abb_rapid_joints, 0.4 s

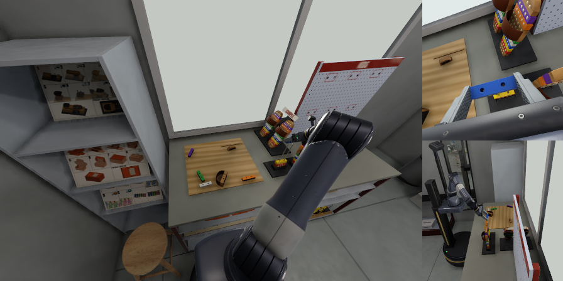R joints 55 50 63 41 51 -77, 519 -454 286, 61 1 -79, 1 -100 0, 73. Torso joints 592. Base. Head -12 43. Camera 22 134 843, 72 -15 -68, -20 -98 0
MoveAbsJ [54.7,50.1,63.1,40.6,50.8,-76.9], vmax, fine, tool0;
g_MoveTo 72.9;
Set_torso [591.9];
Set_base [0.0,0.0,0.0];
Set_head [-11.7,42.9];

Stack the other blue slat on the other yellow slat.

MoveAbsJ [55.5,51.3,62.4,41.2,50.9,-78.5], vmax, fine, tool0;
g_MoveTo 62.3;
